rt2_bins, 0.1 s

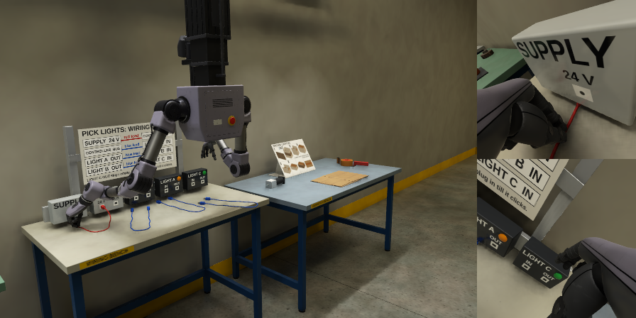R 386 -270 245, 0 0 -100, 100 0 0, 96, tips 15 -12 123, 26 105 124, 5 106 125, -16 106 122, -40 102 103. L 445 548 18, 19 -10 -98, -48 -88 0, 0, tips 15 -41 126, 21 -51 126, 5 -48 126, -11 -40 67, -27 -37 59. Base. Camera -1440 1149 677, 72 -66 -19, -68 -73 -3

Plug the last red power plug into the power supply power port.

0 128 128 128 128 128 128 0 128 128 128 128 128 128 128 128 128 128 128 128 128 128 128 118 127 128 128 128 128 255 129 123 126 128 131 127 128 130 126 128 128 127 128 128 126 128 128 128
